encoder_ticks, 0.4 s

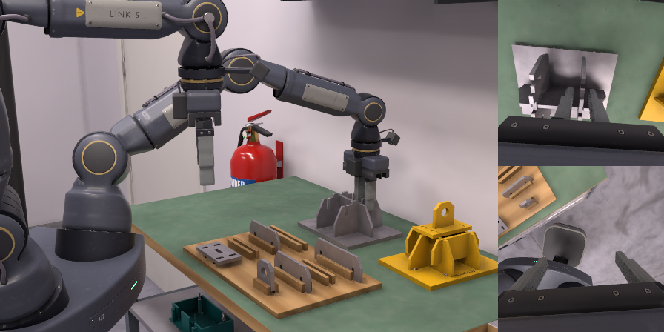R joints -36 13 -5 92 -16 86 14, 383 -100 307, 0 0 -100, 34 -94 0, 110. L joints 19 51 -16 49 -6 72 18, 577 485 74, 0 0 -100, 70 -72 0, 24. Torso joints 528. Base. Camera 704 -1080 575, -24 94 -25, 97 24 -2
1642,2195,1994,3095,1864,3025,2204,110,2261,2633,1869,2603,1982,2862,2250,24,528,0,0,2048

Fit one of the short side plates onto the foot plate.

1642,2195,1994,3095,1864,3025,2204,110,2251,2614,1868,2579,1980,2906,2251,24,528,0,0,2048
